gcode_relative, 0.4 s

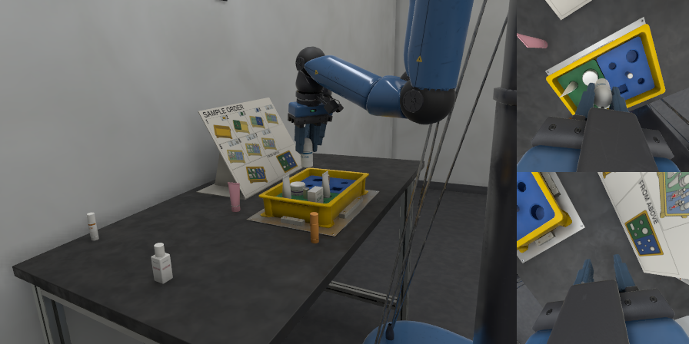R 417 -313 905, 15 25 -95, 84 -54 -1, 40. L 382 -14 947, 11 -13 -99, -79 -62 0, 30. Base. Camera 181 1010 1167, 31 -92 -26, -95 -30 -6

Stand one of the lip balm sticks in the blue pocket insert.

T1 G91 G1 X26.6 Y-90.0 Z1.8 A0.0 B-0.5 C-3.2 S39.8
T2 G91 G1 X-10.4 Y-81.8 Z-31.5 A0.1 B-0.2 C-6.4 S0.0
